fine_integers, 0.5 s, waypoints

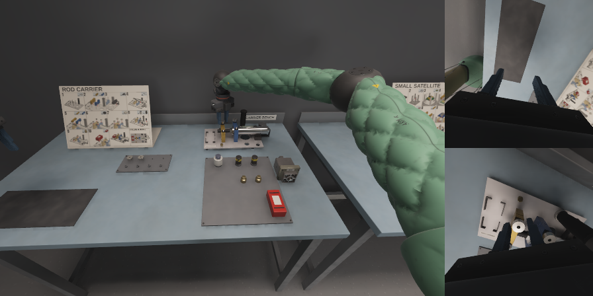R 952 0 89, 0 0 -100, 61 -80 0, 33. L 527 638 215, 0 0 -100, 100 6 0, 62. Base. Head 0 38. Camera 148 6 539, 79 0 -62, 0 -100 0
95184,-22,8899,29728,10022,-2,3310,52694,63783,21528,21542,22828,-46,6156,0,0,0,-26,6580

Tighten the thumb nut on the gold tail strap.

95153,-1,8886,20078,24097,-6,3310,52700,63779,21519,21547,22830,-42,6156,3,-2,-1,-28,6579
